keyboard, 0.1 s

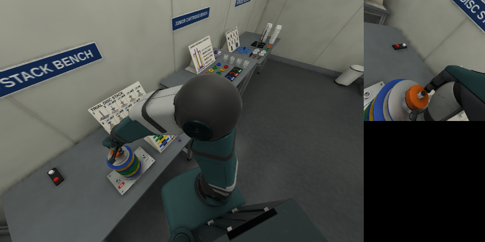R -323 575 259, 0 100 0, -93 0 38, 23, tips 16 23 125, 15 79 129, 7 44 71. Base. Camera 850, 0 79 62, 100 0 0

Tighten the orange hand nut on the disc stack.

> a2 s1 z21 thumb -1 -15 1 index -1 14 -2 middle 0 0 2
